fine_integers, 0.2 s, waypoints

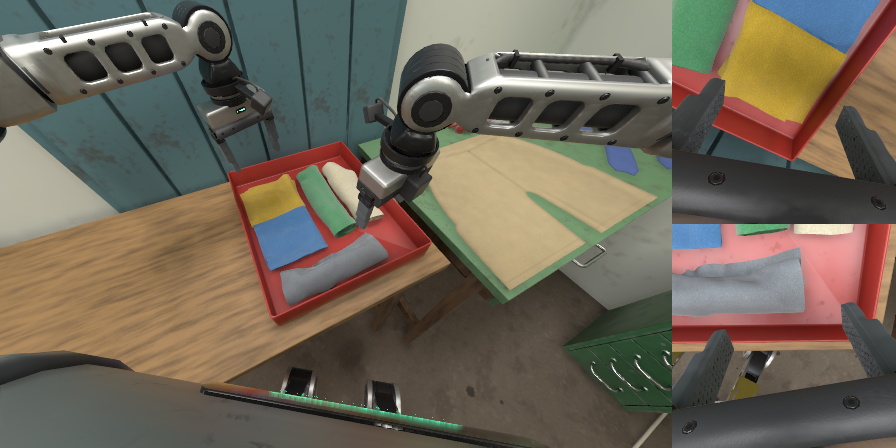R 395 -34 977, 14 8 -99, 73 -68 5, 86. L 504 240 986, 6 -6 -100, -75 66 -8, 88. Base. Head 8 52. Camera 114 10 1277, 61 9 -79, 14 -99 0
39496,-3372,97676,-28578,-12409,-2450,8580,50381,23967,98595,-12803,28337,-1227,8824,0,0,0,1388,9085

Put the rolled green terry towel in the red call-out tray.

38765,-4479,98380,-28386,-12921,-2147,8980,48329,24980,99096,-13319,28155,-1052,8824,-2,3,5,1385,9084
